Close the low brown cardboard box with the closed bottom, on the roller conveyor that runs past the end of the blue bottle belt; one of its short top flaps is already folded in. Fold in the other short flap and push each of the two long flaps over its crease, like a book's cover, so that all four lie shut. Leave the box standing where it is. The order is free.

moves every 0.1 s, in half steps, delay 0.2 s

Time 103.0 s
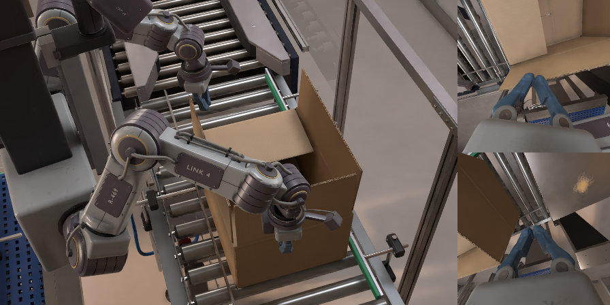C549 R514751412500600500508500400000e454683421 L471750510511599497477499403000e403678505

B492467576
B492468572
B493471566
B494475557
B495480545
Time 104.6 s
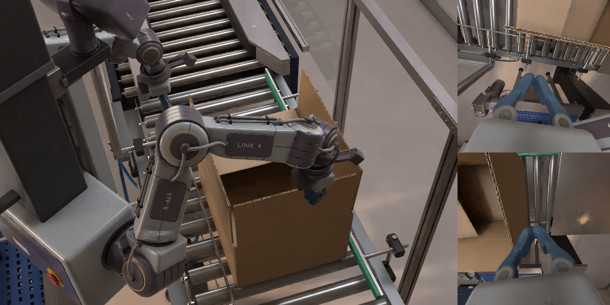C549 R528752439500600500548500412000e469683423 L450750510511599502519500402000e389678478

R479572559
R477566570
R473562586500502500500
R471560601
R468564609
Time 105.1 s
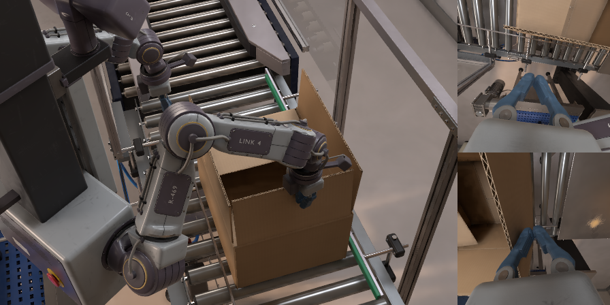C549 R525767449500600500548500412000e470688432 L450750510511599502519500402000e389678478

R466568609
R468576599e515546538
R472582582
R481578557
R490566532
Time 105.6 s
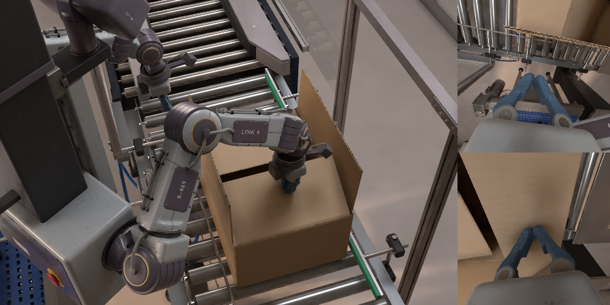C549 R518781470500600499547499412000e472697441 L449750510511599502519500402000e389678478

R496544515
R499522504502502500500
R500506502
hold
hold
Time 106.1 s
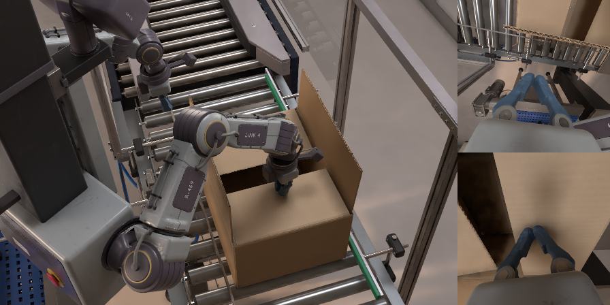C549 R516793477500600500547500412000e475704445 L449750510511599502519500402000e389678478

R508468499
R518434498502500498500
R534398496503500494500
R550382494506500487500
R564376494510500481500
